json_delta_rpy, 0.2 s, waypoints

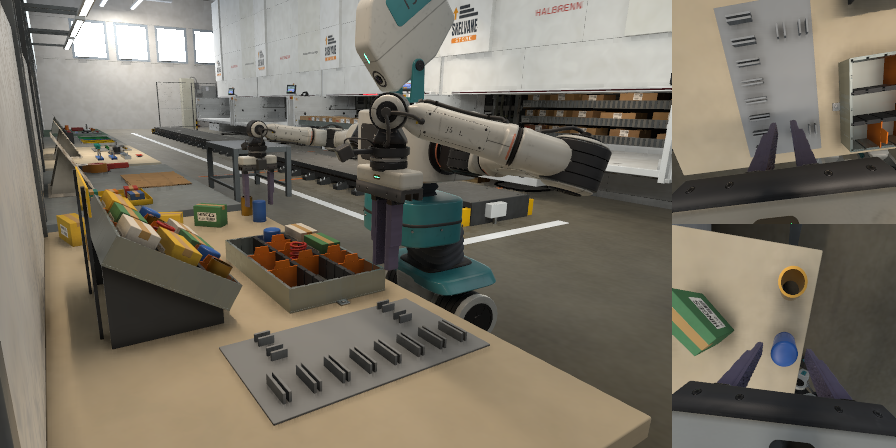R 317 -558 910, 0 0 -100, -99 -12 0, 77. L 337 372 987, 0 0 -100, 12 -99 0, 24. Base. Camera 747 1058 1259, -40 -88 -25, -91 41 1

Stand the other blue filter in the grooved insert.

{"right": {"position": {"x": -0.2, "y": -0.2, "z": -0.2}, "rotation": {"roll": 0.0, "pitch": 0.1, "yaw": 0.0}, "grip": 0.29}, "left": {"position": {"x": 0.4, "y": -0.9, "z": 0.2}, "rotation": {"roll": 0.2, "pitch": -0.2, "yaw": 0.7}}, "base": {"forward": 0.3, "left": 0.0, "turn_left": 0.0}}
